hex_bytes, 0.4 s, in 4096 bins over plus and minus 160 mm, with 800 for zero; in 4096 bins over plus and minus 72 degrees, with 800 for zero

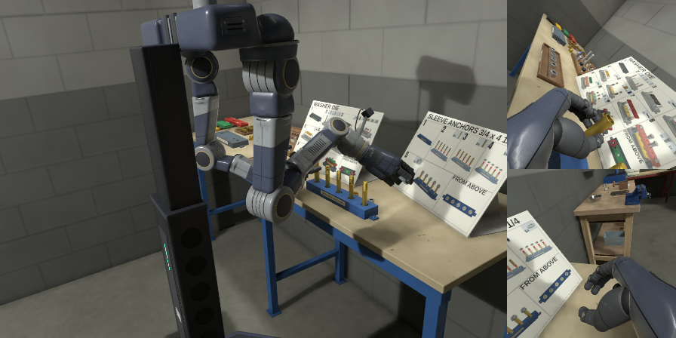R 395 424 967, 63 71 31, 44 0 -90, 27, tips 15 26 125, 23 67 125, 7 68 126, -10 40 66, -22 39 60. L 193 502 1286, 85 13 51, 51 0 -86, 14, tips 16 -32 125, 25 -61 126, 6 -61 125, -10 -43 56, -22 -42 51. Base. Camera 595, -3 35 93, 100 8 0

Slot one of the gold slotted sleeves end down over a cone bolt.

800800800800800800B8780080080080080080080080080080080080080080080076A805819800800800FFF800800800800800800800800800800800800800800800800800800
